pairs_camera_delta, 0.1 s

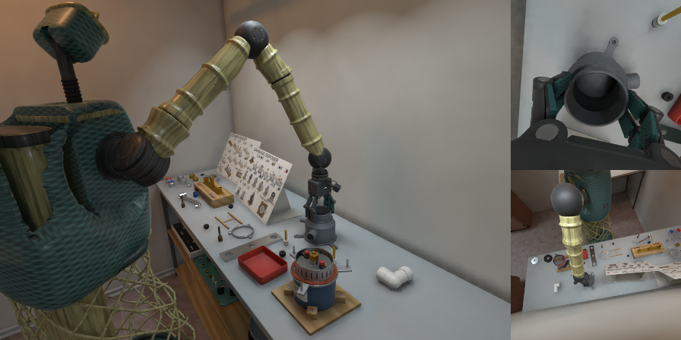R 259 173 1179, 7 95 32, -84 23 -49, 87. Base. Camera 667, -7 -95 -32

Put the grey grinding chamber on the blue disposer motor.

position x=+0 y=-9 z=-3 rotation rx=+0.0 ry=+0.0 rz=+0.0 grip=-17 | base forward=+0 left=+0 turn_left=+0.0
